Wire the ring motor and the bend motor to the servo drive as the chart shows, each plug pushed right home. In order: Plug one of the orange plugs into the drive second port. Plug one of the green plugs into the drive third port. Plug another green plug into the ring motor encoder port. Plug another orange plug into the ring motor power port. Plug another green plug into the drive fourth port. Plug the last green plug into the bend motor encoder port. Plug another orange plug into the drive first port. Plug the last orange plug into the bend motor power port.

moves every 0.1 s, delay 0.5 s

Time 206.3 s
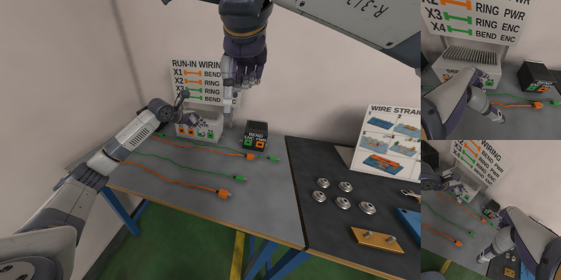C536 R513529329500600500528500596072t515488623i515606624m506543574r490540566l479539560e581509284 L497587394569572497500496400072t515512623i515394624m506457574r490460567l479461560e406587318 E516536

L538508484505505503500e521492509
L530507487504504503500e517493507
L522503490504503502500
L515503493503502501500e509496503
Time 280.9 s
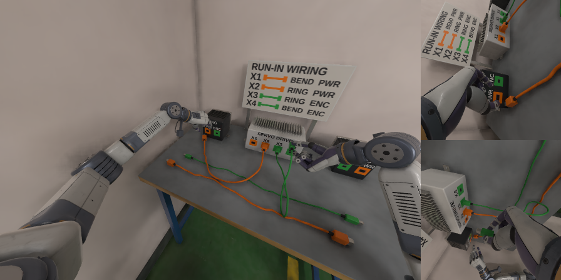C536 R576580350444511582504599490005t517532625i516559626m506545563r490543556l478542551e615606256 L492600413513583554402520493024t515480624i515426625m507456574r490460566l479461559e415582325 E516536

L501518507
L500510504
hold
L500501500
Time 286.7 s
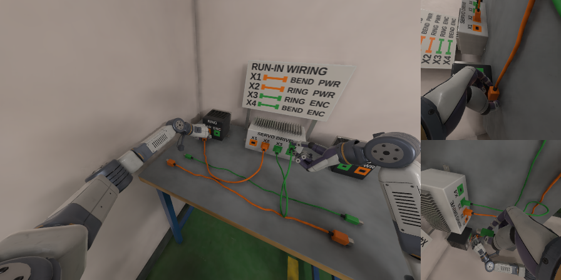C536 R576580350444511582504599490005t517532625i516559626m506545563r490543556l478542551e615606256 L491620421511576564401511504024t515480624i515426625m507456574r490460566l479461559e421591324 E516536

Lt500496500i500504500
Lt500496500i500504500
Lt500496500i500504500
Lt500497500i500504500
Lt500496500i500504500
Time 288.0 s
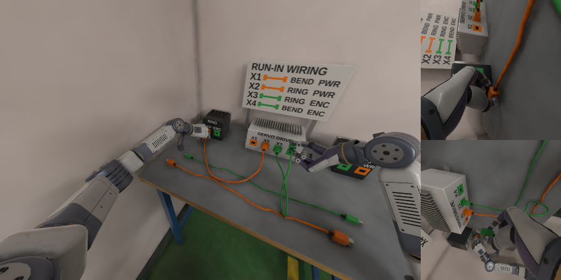C536 R576580350444511582504599490005t518532625i516559626m506545563r490543556l478542551e615606256 L491620421511576564401511504011t515472624i515435625m507456574r490460566l479461559e421591324 E516536

Rt500519494 Lm500500497r500500497l501499497
Lm500500497r500500497
Lm500500497r500500497l500500498
L500500500m500500497r500500497l500500498
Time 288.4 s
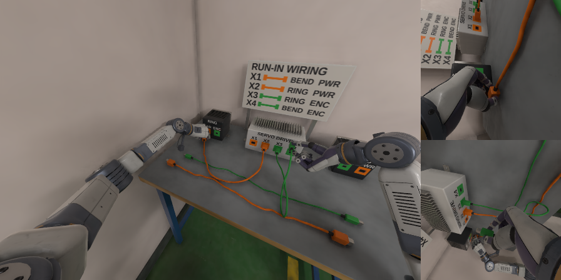C536 R576580350444511582504599490005t518532625i516559626m506545563r490543556l478542551e615606256 L491620421511576564401511504008t516469624i517436625m507456571r490460564l479461558e421591324 E516536

hold
Lm500500497r500499498l500499498
hold
hold
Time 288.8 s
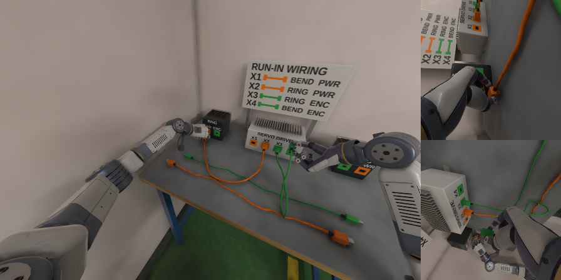C536 R576580350444511582504599490005t517532625i516559626m506545563r490543556l478542551e615606256 L491620421511576564401511504008t515469624i515437625m507456568r490460560l480460554e421591324 E516536

Lm500499499r499499499l500499499
hold
hold
Lr500498499
hold
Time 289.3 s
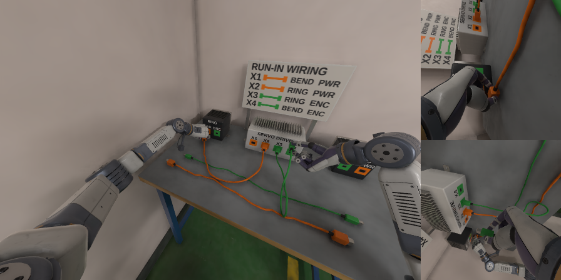C536 R576580350444511582504599490005t517532625i516559626m506545563r490543556l478542551e615606256 L491620421511576564401511504008t515469624i515437625m507456564r491459557l479459552e421591324 E516536

hold
hold
hold
hold
Rt503519494
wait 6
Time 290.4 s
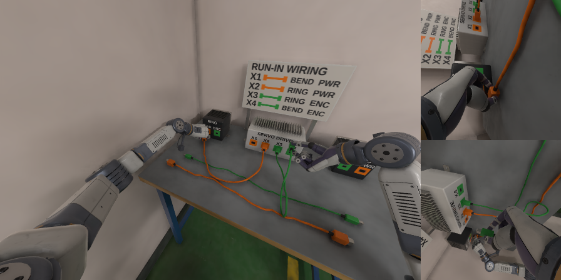C536 R576580350444511582504599490005t516532625i516559626m506545563r490543556l478542551e615606256 L491620421511576564401511504008t515469624i515437625m507455563r490457556l478459551e421591324 E516536

hold
hold
hold
hold
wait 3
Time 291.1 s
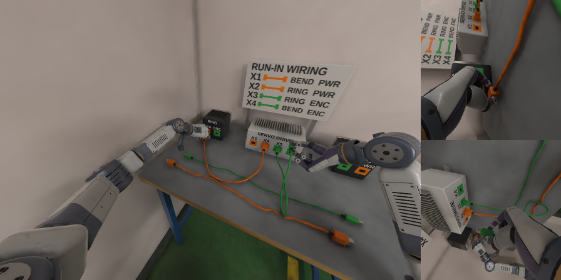C536 R576580350444511582504599490005t517532625i516559626m506545563r490543556l478542551e615606256 L491620421511576564401511504008t515469624i515437625m507455563r490457556l478459551e421591324 E516536

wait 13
L500494495501500502500e492494500
L499488490501500504500
L498485488501501507500
L499486488501502509500
Rt500519494 L500488490502503512500
L500491492503504514500
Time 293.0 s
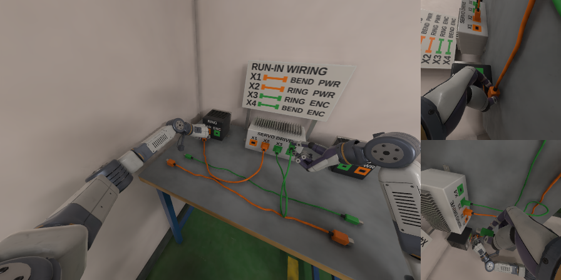C536 R576580350444511582504599490005t517532625i516559626m506545563r490543556l478542551e615606256 L491620421511576564401511504008t515469624i515437625m507455563r490457556l478459551e421591324 E516536

L500491494503504515500
L500493495503504516500
L501494495503504517500
L501495495503503516500
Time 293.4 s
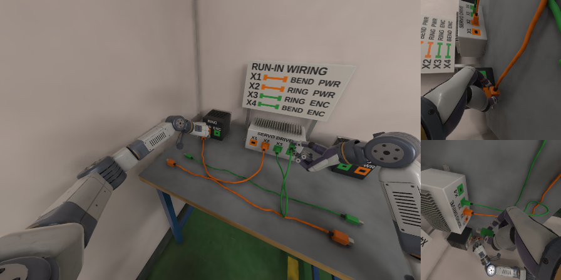C536 R576580350444511582504599490005t517532625i516559626m506545563r490543556l478542551e615606256 L490615417505575566400502505008t515469624i515437625m507455563r490457556l478459551e417586324 E516536

L501495496503503516500
L501496496503504516500
Rt502519494 L501496497503504516500
L501498497503503516500
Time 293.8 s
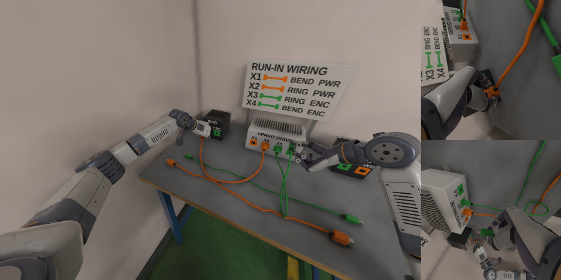C536 R576580350444511582504599490005t516532625i516559626m506545563r490543556l478542551e615606256 L490611414493572569402481510008t515469624i515437625m507455563r490457556l478459551e417582326 E516536

L501499498503503516500
L501500498503504516500
L501499499503504516500
L501500498503504517500
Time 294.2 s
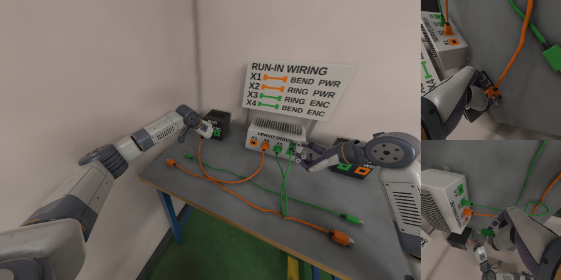C536 R576580350444511582504599490005t516532625i516559626m506545563r490543556l478542551e615606256 L490609413481566573410459513008t515469624i515437625m507455563r490457556l478459551e420577328 E516536

L501501499503503517500
L501503499503503516500
L502503499503503516500
Rt503519494 L501503499503504516500
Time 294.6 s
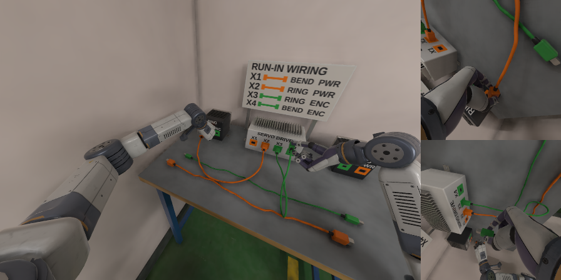C536 R576580350444511582504599490005t516532625i516559626m506545563r490543556l478542551e615606256 L489608412471557577422439515008t515469624i515437625m507455563r490457556l478459551e425574330 E516536

L502503500503504516500
L501504500503503516500
L501504500503503516500
L500505500503504516500e513495503
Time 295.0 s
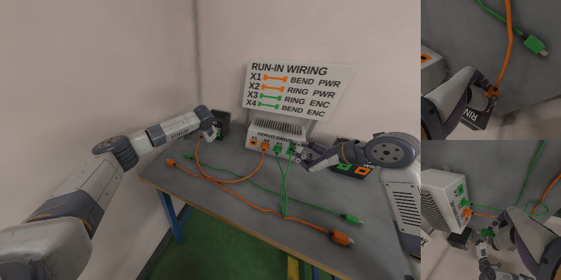C536 R576580350444511582504599490005t516532625i516559626m506545563r490543556l478542551e615606256 L489608412463546581439422516008t515469624i515437625m507455563r490457556l478459551e430572332 E516536

L501505500503504516500
L501504500503504516500
L501503500502503515500
L501503502502503513500
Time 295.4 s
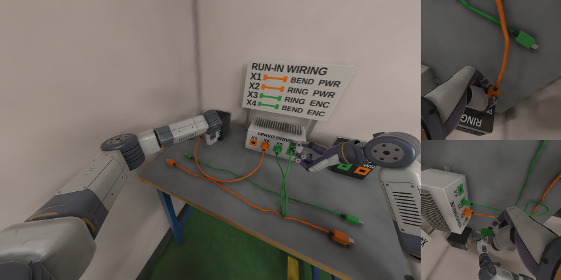C536 R576580350444511582504599490005t517532625i516559626m506545563r490543556l478542551e615606256 L490609412458533585459410515008t515469624i515437625m507455563r490457556l478459551e435571333 E516536

L502502505502502509500
L503502508501501505500
L506501511501501503500
L507501513
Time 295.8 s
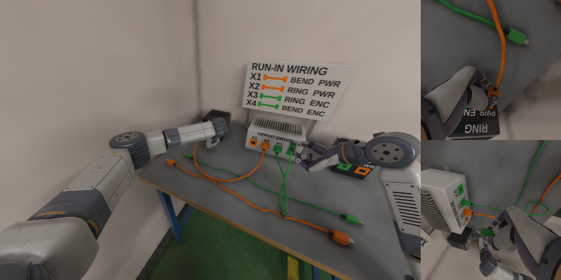C536 R576580350444511582504599490005t517532625i516559626m506545563r490543556l478542551e615606256 L490611412457520588481403512008t515469624i515437625m507455563r490457556l478459551e440570334 E516536

L505501509500500500500
hold
hold
hold
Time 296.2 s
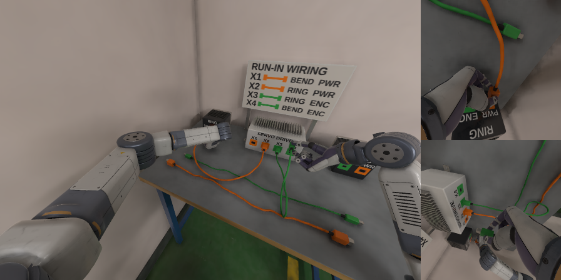C536 R576580350444511582504599490005t517532625i516559626m506545563r490543556l478542551e615606256 L491611414457511590495401510008t515469624i515437625m507455563r490457556l478459551e445570334 E516536

hold
hold
hold
hold
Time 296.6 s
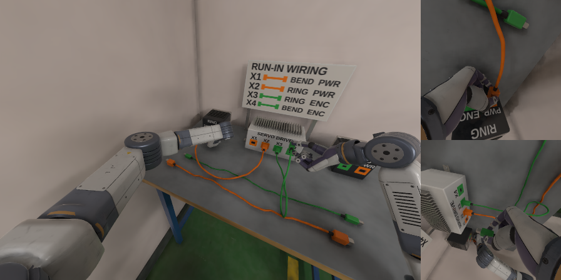C536 R576580350444511582504599490005t517532625i516559626m506545563r490543556l478542551e615606256 L493612418457511590496401510008t515469624i515437625m507455563r490457556l478459551e450570334 E516536

hold
hold
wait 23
Lt503465483
hold
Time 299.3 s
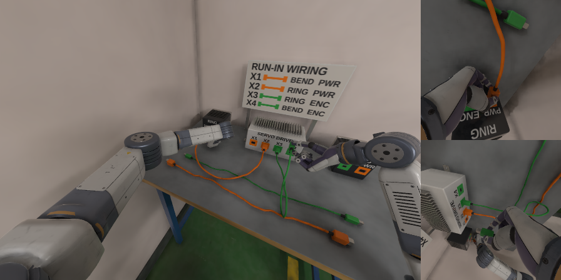C536 R576580350444511582504599490005t517532625i516559626m506545563r490543556l478542551e615606256 L493612418457511590496401510008t515469624i515437625m507455563r490457556l478459551e450570334 E516536

hold
hold
hold
hold
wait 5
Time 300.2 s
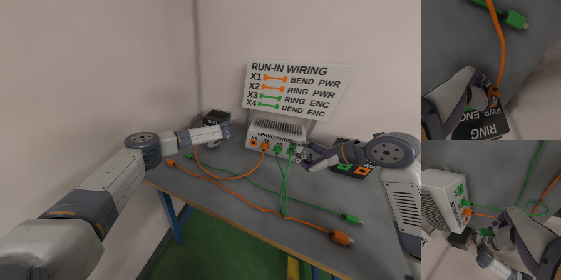C536 R576580350444511582504599490005t517532625i516559626m506545563r490543556l478542551e615606256 L493612418457511590496401510008t515469624i515437625m507455563r490457556l478459551e450570334 E516536

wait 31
L501500501
L501499501499501500500
L501499502
L501499502499501500500
L502500503
L502499503499501500500
L502499503
L501499502
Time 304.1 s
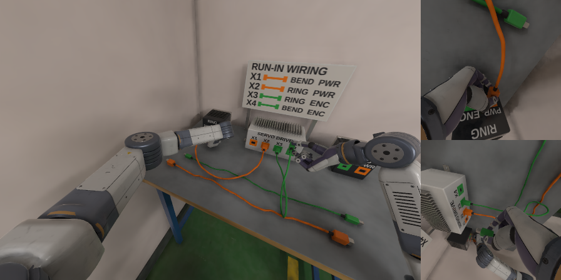C536 R576580350444511582504599490005t517532625i516559626m506545563r490543556l478542551e615606256 L493612418458511590496401510008t515469624i515437625m507455563r490457556l478459551e450570334 E516536

L501500503
L502500504
L502500504
L502500503
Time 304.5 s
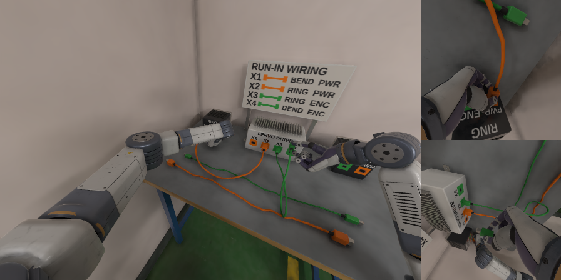C536 R576580350444511582504599490005t517532625i516559626m506545563r490543556l478542551e615606256 L493612419459512590496401512008t515469624i515437625m507455563r490457556l478459551e451570334 E516536

L502501504
hold
L501501503
hold
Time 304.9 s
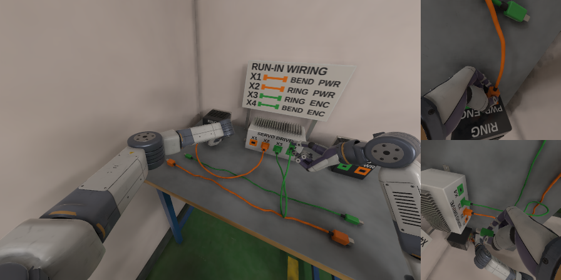C536 R576580350444511582504599490005t517532625i516559626m506545563r490543556l478542551e615606256 L494611420459513590496401512008t515468624i515437625m507455563r490457556l478459551e452570334 E516536

hold
hold
hold
hold
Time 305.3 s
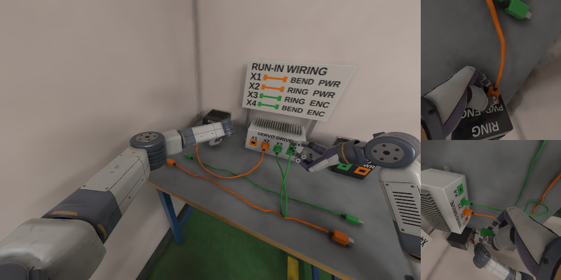C536 R576580350444511582504599490005t517532625i516559626m506545563r490543556l478542551e615606256 L495612421459513590496401512008t515468624i515437625m507455563r490457556l478459551e454570334 E516536

hold
hold
hold
hold
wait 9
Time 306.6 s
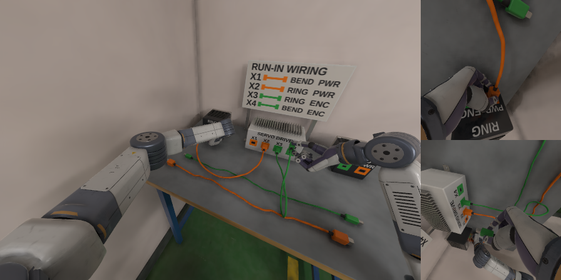C536 R576580350444511582504599490005t517532625i516559626m506545563r490543556l478542551e615606256 L495612422459512590496401512008t516468624i515437625m507455563r490457556l478459551e454570334 E516536

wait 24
L501501503
L502501504
L503501505
L503500506
L502500506
L502500507
L503500508
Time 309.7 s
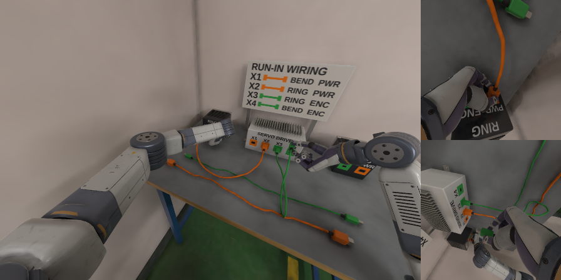C536 R576580350444511582504599490005t517532625i516559626m506545563r490543556l478542551e615606256 L495612422459512590496401512008t516468624i515437625m507455563r490457556l478459551e454570334 E516536

L503500509
R501501502 Lt500466484
L502500508
L503500508
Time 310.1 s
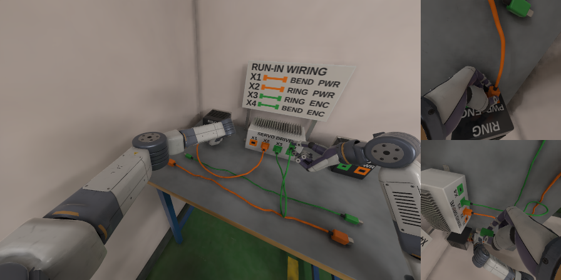C536 R576580350444511582504599490005t517532625i516559626m506545563r490543556l478542551e615606256 L495612422458513590496401512008t517468624i515436625m507455563r490457556l478459551e456570334 E516536

hold
L504500509t503465483
L504500510
hold
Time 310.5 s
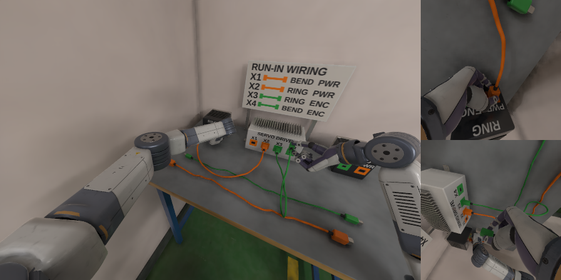C536 R576580350444511582504599490005t517532625i516559626m506545563r490543556l478542551e615606256 L496612424458513590496401512008t517468624i515436625m507455563r490457556l478459551e457570334 E516536

hold
hold
hold
hold
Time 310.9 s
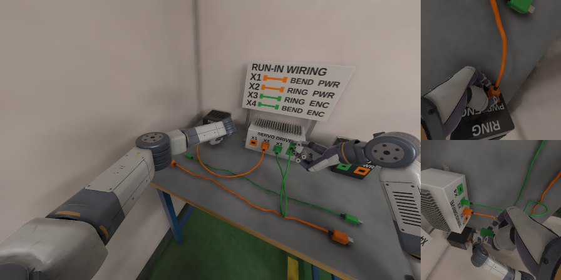C536 R576580350444510582504599490005t517532625i516559626m506545563r490543556l478542551e615606257 L496612424458513590496401512008t517468624i515436625m507455563r490457556l478459551e458570334 E516536

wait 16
L502500507
L501500505
L501500503
L500500502
L499500500
L499500499
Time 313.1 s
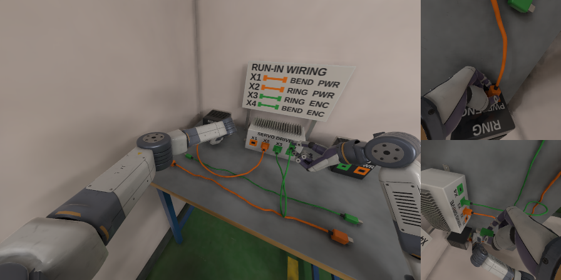C536 R576580350444510582504599490005t517532625i516559626m506545563r490543556l478542551e615606257 L496612424458513590497401512007t519468623i516436625m507455563r490457556l478459551e459570334 E516536

L499500498
L499500497
hold
L499500498
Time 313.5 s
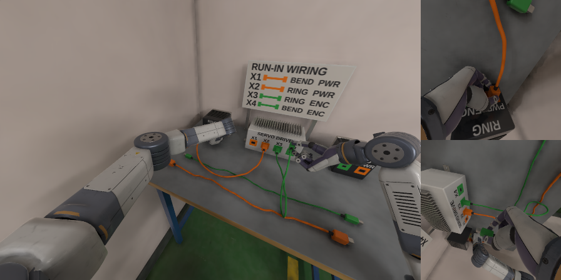C536 R576580350444511582504599490005t517532625i516559626m506545563r490543556l478542551e615606256 L496612423459513590496401512008t518468623i515436625m507455563r490457556l478459551e457570334 E516536

hold
hold
hold
hold
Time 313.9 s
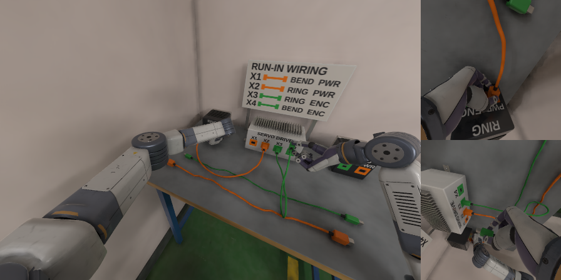C536 R576580349444511582504599490005t517532625i516559626m506545563r490543556l478542551e615606256 L495612423459512590496401512008t517468624i515436625m507455563r490457556l478459551e455570334 E516536

hold
Lt505465483
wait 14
Rt501519493
Lt506465483i507535483
hold
hold
hold
hold
hold
hold
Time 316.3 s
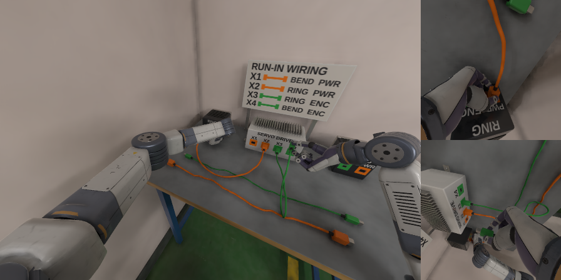C536 R576580350444511582504599490005t517532624i516559626m506545563r490543556l478542551e615606256 L495611423459512590496401512008t517468624i515436625m507455563r490457556l478459551e455570334 E516536

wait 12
Lt507465483
hold
hold
hold
L499500499t505474490i505526490
Lt501492498i501508498
L499500499t500501500i499499500
Lt499503500i499497500
Rt503519494 Lt499506500i499495500m500500501
Lt499511500i500491500m500501505r500501502l501502503
